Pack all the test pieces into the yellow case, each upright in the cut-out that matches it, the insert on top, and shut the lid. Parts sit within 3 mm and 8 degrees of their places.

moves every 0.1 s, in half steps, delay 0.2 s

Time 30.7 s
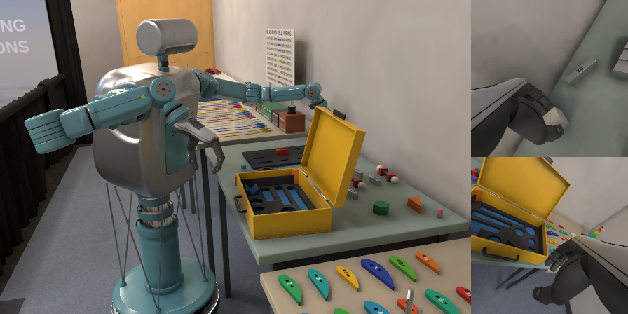C520 R472594498500600500592500461044t515517625i521576626m504576625e383561480 L595633679481598503403481514026t515474624i521434626m504433625e512585704

hold
L498494496
L495486493501502502500
L486480482501504502500
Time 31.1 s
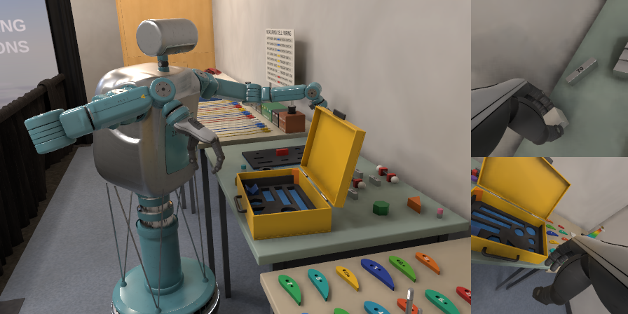C520 R472594498500600500592500461044t515517625i521576626m504576625e383561480 L595633679481598503403481514025t515474624i522434625m504433625e512585704

L476478469500508500500
L464480450500512500500
L454484437500516500500
L445490423500520500500
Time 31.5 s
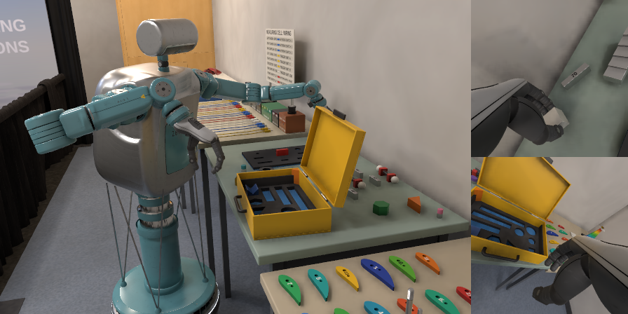C520 R472594498500600500592500461044t515517625i521576626m504576625e383561480 L592630675481598504403481517025t515474624i522434625m504433625e511585705

L437490416502522499500e492500508
L434490413502522499500e498500501
L432488413501522502500e504504494
L431488412501522502500
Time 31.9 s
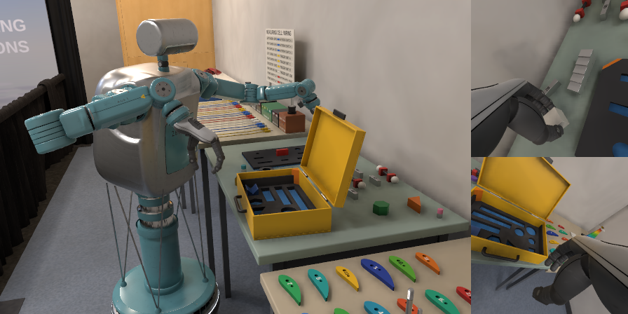C520 R472594498500600500592500461044t515517625i521576626m504576625e383561480 L581627659483598507407481530025t515474624i522434625m504433625e510585707

L433484411501520502500
L434482413501520502500
L432480413501520502500
L432480413500518500500
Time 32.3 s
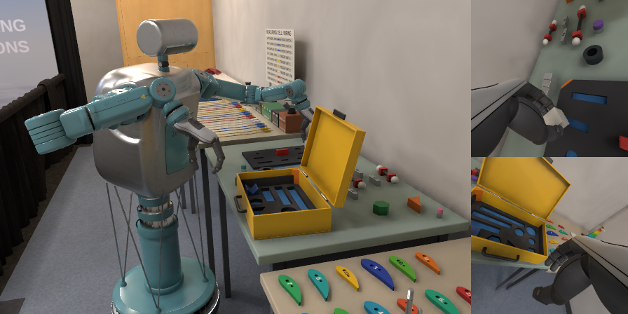C520 R472594498500600500592500461044t515517625i521576626m504576625e383561480 L567624641484598511412481544025t515474624i522434625m504433625e511587704

L432480413500518500500
L432478413501518502500
L432478413503518501500
L432480413503518501500
